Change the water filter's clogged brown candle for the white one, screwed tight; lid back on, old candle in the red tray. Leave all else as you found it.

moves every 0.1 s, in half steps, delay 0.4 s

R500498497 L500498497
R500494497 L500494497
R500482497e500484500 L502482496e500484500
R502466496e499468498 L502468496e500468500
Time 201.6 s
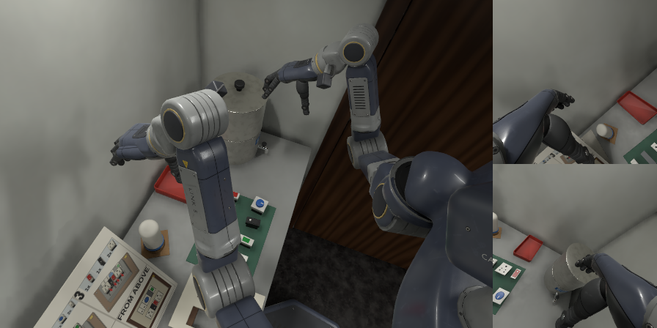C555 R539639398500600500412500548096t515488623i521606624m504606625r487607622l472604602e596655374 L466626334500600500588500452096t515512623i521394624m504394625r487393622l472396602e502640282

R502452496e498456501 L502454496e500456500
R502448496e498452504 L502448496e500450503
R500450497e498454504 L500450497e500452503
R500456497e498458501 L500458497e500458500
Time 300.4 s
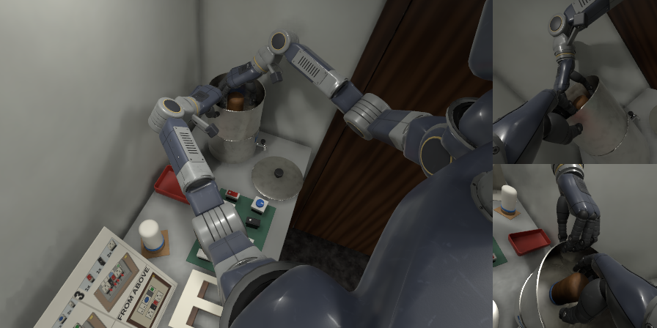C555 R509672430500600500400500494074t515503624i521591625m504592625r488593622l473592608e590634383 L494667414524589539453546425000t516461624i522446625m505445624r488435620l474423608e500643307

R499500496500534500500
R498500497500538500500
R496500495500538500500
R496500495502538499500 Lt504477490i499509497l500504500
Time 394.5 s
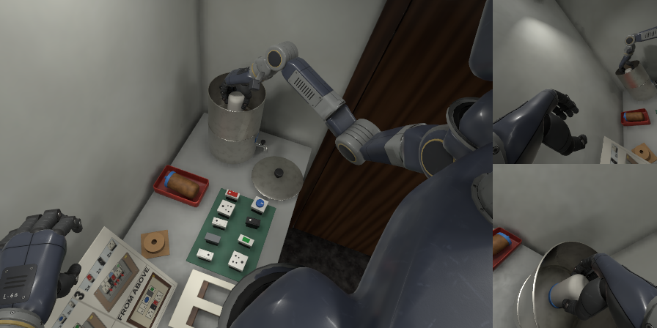C555 R507672431500600500412500547043t516517624i521573626m504577625r488569621l472571609e586646372 L446613287492586550514551415043t515482624i521424625m504424625r487423622l473421610e477654241

R503502500499536498500
R504502499502536499500
R504502499502536499500
R504502499499536498500
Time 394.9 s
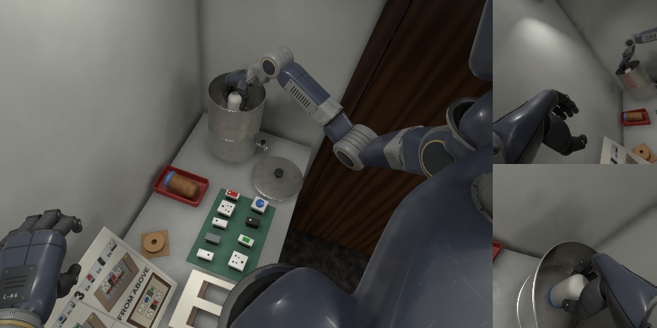C555 R507672431499600500428500569043t516517624i521574626m504577625r488569621l472571609e585648369 L446613287492586550514551415043t515482624i521424625m504424625r487423622l473421610e477654241

R504502499499536498500
R503502500500536500500
R503502500500536500500
R503502500499536498500
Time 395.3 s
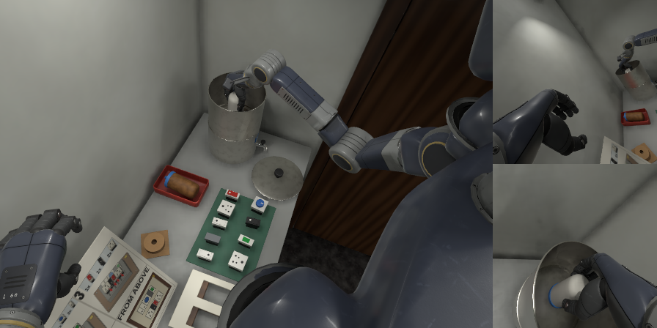C555 R507672431500600500449500586043t516517624i521574626m504577625r488569621l472571609e582648367 L446613287492586550514551415043t515482624i521424625m504424625r487423622l473421610e477654241

R503502500499536498500
R504502499500536500500
R504502499500536500500e478486507
R504502499499536498500
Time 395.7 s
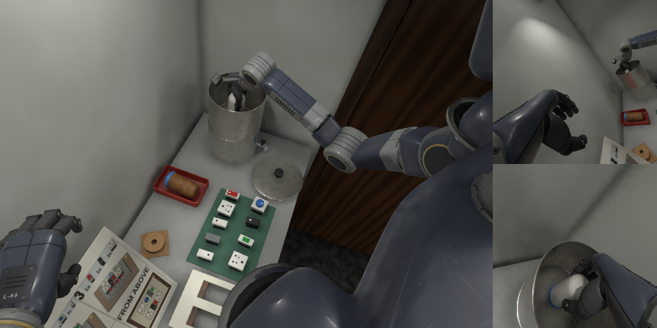C555 R507672432499600500474500597043t516517624i521574626m504577625r488569621l472571609e578647367 L446613287492586550514551415043t515482624i521424625m504424625r487423622l473421610e477654241

R504500499499536498500
R504500499499536498500
R504500499500536500500
R504500499500536500500t500539487i499478494 L503498498
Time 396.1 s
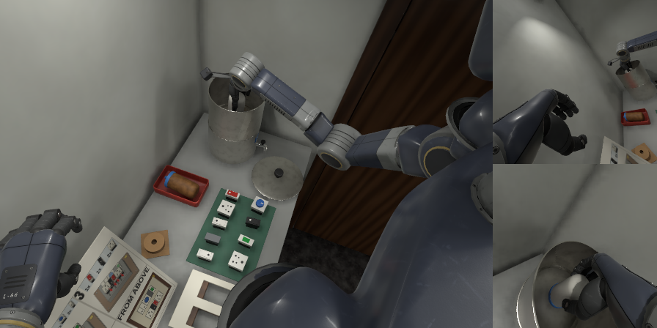C555 R507672432499600500501500600043t516517624i521574626m504577625r488569621l472571609e573645368 L446613287492586550514551415043t515482624i521424625m504424625r487423622l473421610e477654241

R503500498499536498500
R503500498499536498500
R503500498500530500500
R505500496500520500500
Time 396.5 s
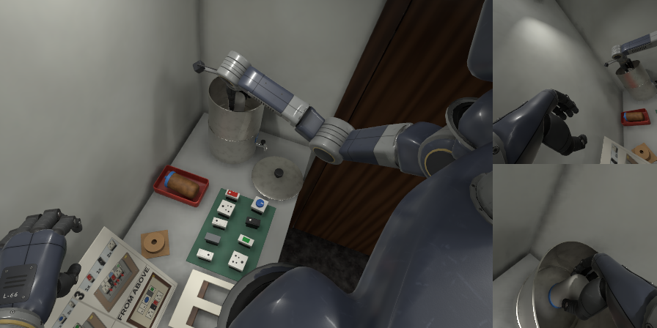C555 R507672432500600500524500597043t516517624i521574626m504577625r488569621l472571609e567641368 L446613287492586550514551415043t515482624i521424625m504424625r487423622l473421610e477654240

R505500496499510498500
hold
hold
Rt500530492i499483496m501489497r501495498
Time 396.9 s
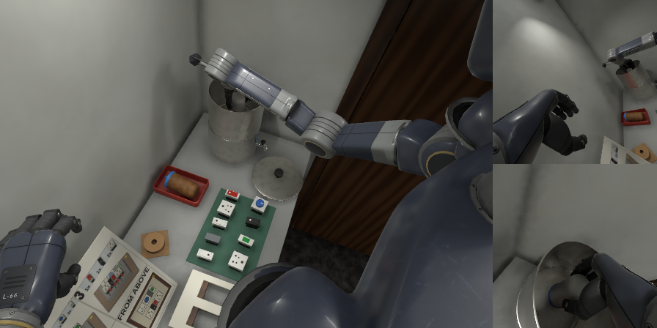C555 R507672433500600500551500586043t516517624i521574626m504577625r488569621l472571609e560636369 L446613287492586550514551415043t515482624i521424625m504424625r487423622l473421610e477654240

Rt500510498i499494499m500496499r500498500
Rt500499500i500501500m500501500r500501500l500501500
Rt500498500i500502500m500502500r500502500l500503500
Rt499497500i500503500m500503500r500504500l500504500
Rt499497500i500504500m500504500r500504500l500505500
Rt499490500i499511500m500511500r500513500l500514500
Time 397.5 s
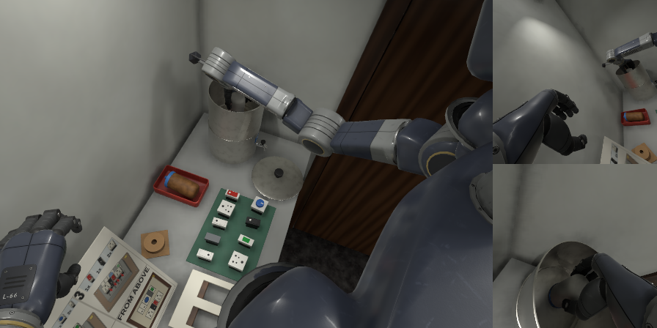C555 R507672433500600500555500583044t516516624i521574626m504577625r488570621l472571609e559635369 L446613287492586550514551415043t515482624i521424625m504424625r487423622l473421610e477654240

Rt499488500i499516499m500513500r500518500l501516499
Rt500491500i500510499m500508500l501511499
Rt500497500m500502500
Rm500499500l500502499
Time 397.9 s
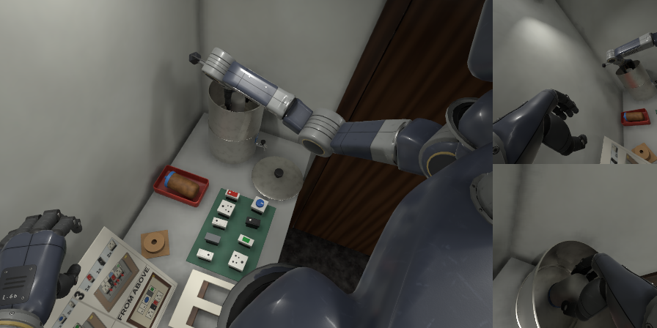C555 R507672432501600500555500583052t516513624i522578626m504581625r488573622l472575609e559635369 L446613287492586550514551415043t515482624i521424625m504424625r487423622l473421610e477654240

hold
hold
Rl499503499
hold
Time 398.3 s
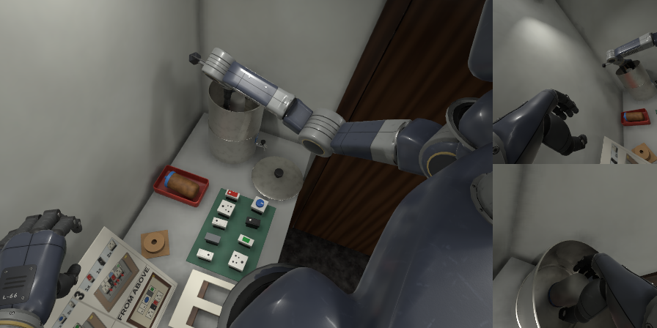C555 R507673432501600500555500584075t515502624i521591625m504592625r488591622l473591609e559635369 L446613287492586550514551415043t515482624i521424625m504424625r487423622l473421610e477654240

R504500502
hold
hold
hold
R502498499501492502500
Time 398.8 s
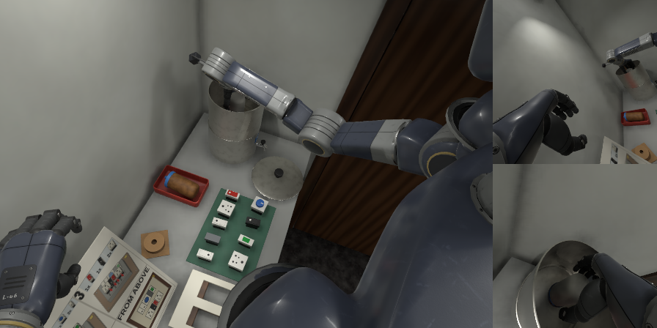C555 R507672432501600500555500584074t515503625i521591625m504591625r488591622l473590609e559635369 L446613287492586550514551415043t515482624i521424625m504424625r487423622l473421610e477654240

R502498499501482502500
R502500499500474500500
R502500499500466500500
R503500498498462501500
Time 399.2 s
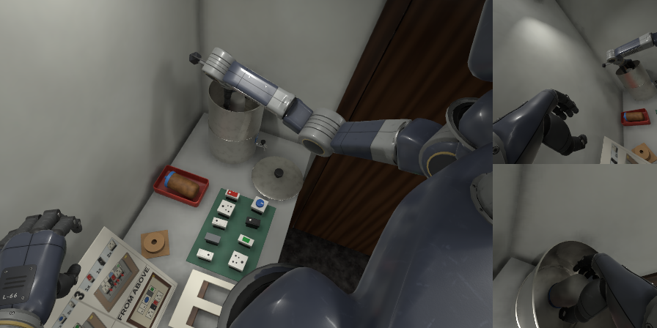C555 R508673433501600500555500584074t515503625i521591625m504591625r488591622l473591609e559635369 L446613287492586550514551415043t515482624i521424625m504424625r487423622l473421610e477654240

R503500498498462501500
R503498498500462500500
R502498499500462500500
R502498496500462500500
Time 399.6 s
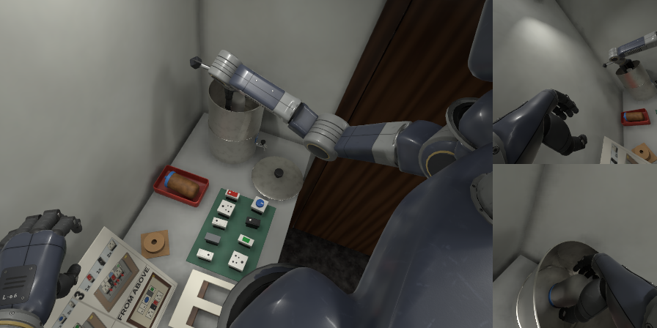C555 R507673433500600500541500591074t515503625i521591625m504591625r488591622l473591609e563639368 L446613287492586550514551415043t515482624i521424625m504424625r487423622l473421610e477654240

R502498496500462500500e532512503
R503498498500462500500
R504500499498462501500
R503500498500462503500
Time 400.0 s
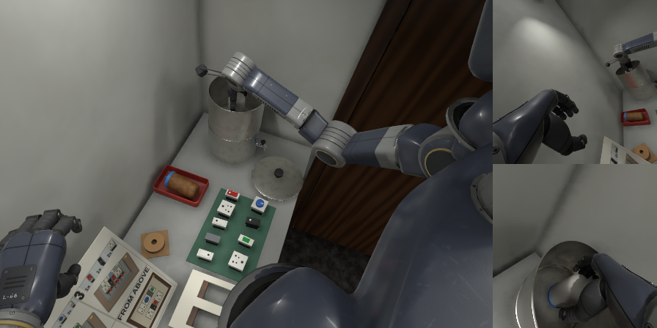C555 R507673432501600500510500600074t515503625i521591625m504591625r488591622l473591609e570644368 L446613287492586550514551415043t515482624i521424625m504424625r487423622l473421610e477654240

R503498498501464502500
R503498498500464500500
R502496499500462500500
R502498499498462501500
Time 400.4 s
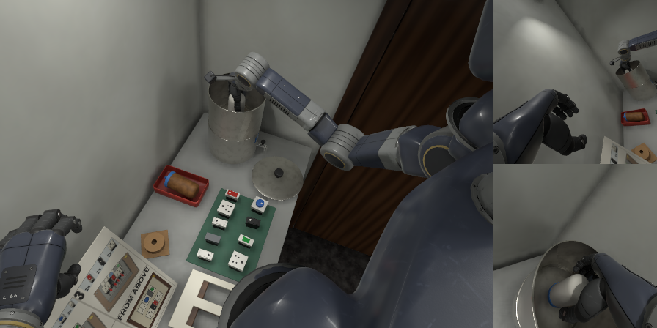C555 R507673432501600500480501598074t515503625i521591625m504591625r488591622l473591609e577647368 L446613287492586550514551415043t515482624i521424625m504424625r487423622l473421610e477654240

R503500498498462501500
R503498498500462500500
R503498498500462500500
R503498498501462502500
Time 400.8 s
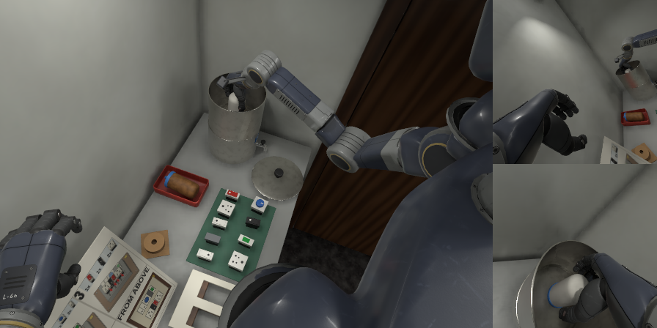C555 R507672431501600500457500590074t515503625i521591625m504591625r488591622l473591609e581648368 L446613287492586550514551415043t515482624i521424625m504424625r487423622l473421610e477654240

R504500499500462500500
R503500498498462501500
R503498498498462501500
R504498499500462500500
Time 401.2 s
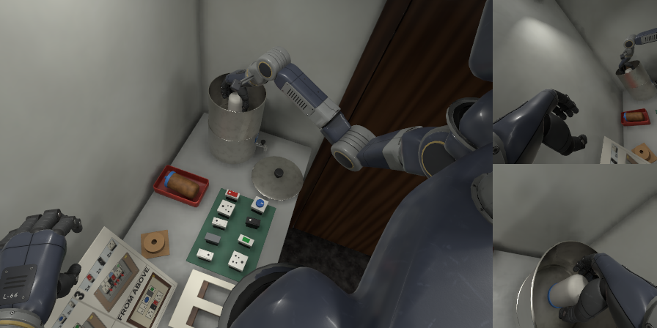C555 R507672431501600500430501571074t515503625i521591625m504591625r488591622l473591609e584648369 L446613287492586550514551415043t515482624i521424625m504424625r487423622l473421610e477654240

R504498499500462500500
R505500496500462500500
R504498499500462500500
R506498498498462501500
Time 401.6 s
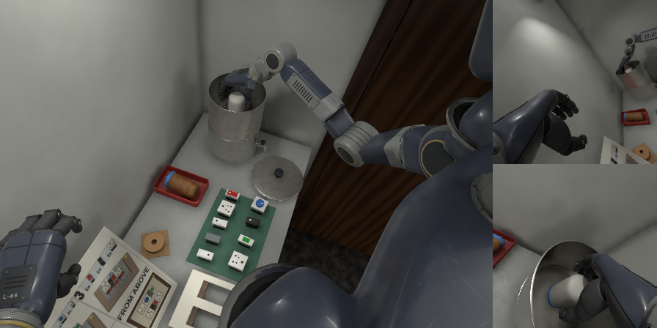C555 R507672431500600499412501548074t515503625i521591625m504591625r488591622l473591609e586646371 L446613287492586550514551415043t515482624i521424625m504424625r487423622l473421610e477654240

R503498498500464503500
R503500498500472500500
R503500498500480500500
R502498499500488500500
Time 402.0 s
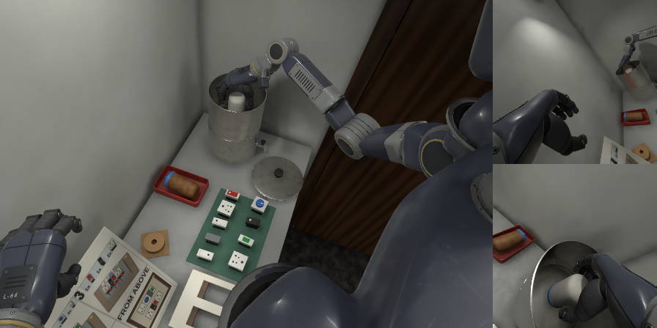C555 R508672431501600500402501521074t515503625i521591625m504591625r488591622l473591609e585642375 L446613287492586550514551415043t515482624i521424625m504424625r487423622l473421610e477654240

hold
hold
hold
Rt500505500i500493500m500495500r500495500l500495501
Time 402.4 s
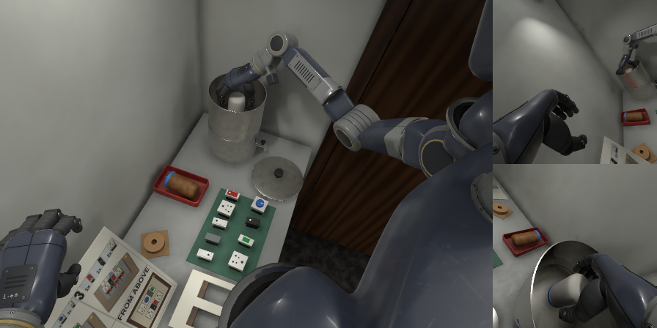C555 R508672430500600500400500499074t515503625i521591625m504591625r488591622l473591609e584638378 L446613287492586550514551415043t515482624i521424625m504424625r487423622l473421610e477654240

Rl500495501
Ri500494500m500495500r500495500l500497500
Rt500504500i500494500m500495500r500495500l499501499
Rt500504500i500494500m500495500r500495500l499503498
Rt500504500i500494500m500495500r500495500l499505498
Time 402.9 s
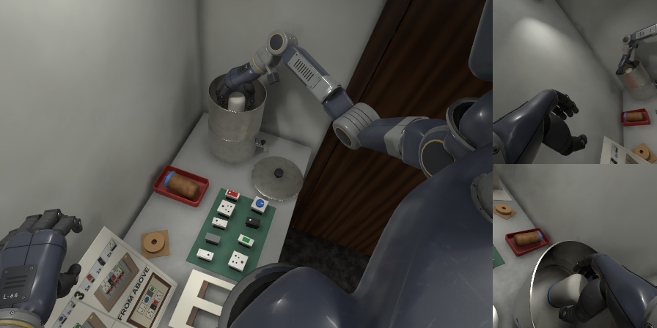C555 R508672430500600500400500497071t515504625i521589625m504590625r488590622l473589609e583638378 L446613287492586550514551415043t515482624i521424625m504424625r487423622l473421610e477654240

Rt500504500i500495500m500495500r500495500l499508498
Rt500504500i500495500m500495500r500495500
Rt500504500i500496500m500495500r500495500
Rt500504500i500501500m500495500r500495500
